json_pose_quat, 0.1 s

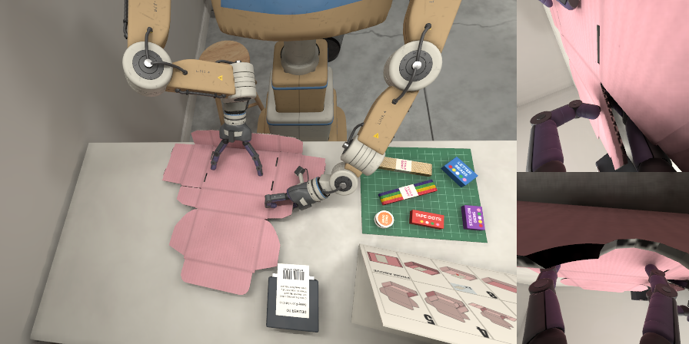R 390 -179 833, 66 -7 -75, 11 99 0, 126, tips 0 -74 146, 0 74 146. L 510 -78 821, 28 -84 -47, 5 50 -86, 0, tips 0 0 146, 0 -11 108. Base. Camera 659 20 1573, -33 -16 -93, -8 99 -15
{"right": {"position": [0.390, -0.179, 0.833], "rotation": [0.356, 0.050, 0.933, -0.021], "gripper": 0.126, "thumb": [0.000, -0.074, 0.146], "index": [0.000, 0.074, 0.146]}, "left": {"position": [0.510, -0.078, 0.821], "rotation": [0.136, -0.048, 0.856, -0.496], "gripper": 0.000, "thumb": [0.000, 0.000, 0.146], "index": [0.000, -0.011, 0.108]}, "base": [0.000, 0.000, 0.000]}

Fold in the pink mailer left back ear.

{"right": {"position": [0.389, -0.180, 0.834], "thumb": [0.000, -0.074, 0.147], "index": [0.000, 0.075, 0.146]}, "left": {"thumb": [0.000, -0.001, 0.145]}}
